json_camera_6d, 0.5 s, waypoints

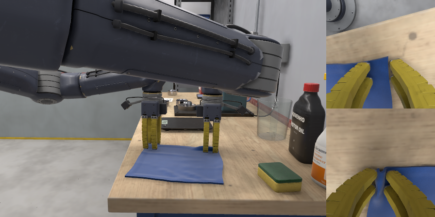R 152 133 838, -1 99 15, -16 15 -98, 13. L -37 122 872, -1 99 16, 16 -16 97, 31. Camera 1217, 0 -98 -22
{"right": {"position": [0.152, 0.133, 0.838], "rotation": [0.987, 0.038, -0.157, -0.161, 0.149, -0.976], "gripper": 0.013}, "left": {"position": [-0.037, 0.122, 0.872], "rotation": [-0.987, -0.036, 0.154, 0.158, -0.159, 0.974], "gripper": 0.031}}

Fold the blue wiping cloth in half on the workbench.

{"right": {"position": [0.152, 0.127, 0.834], "rotation": [0.987, 0.037, -0.157, -0.161, 0.143, -0.977], "gripper": 0.000}, "left": {"position": [-0.038, 0.120, 0.866], "rotation": [-0.988, -0.038, 0.153, 0.157, -0.142, 0.977], "gripper": 0.001}}
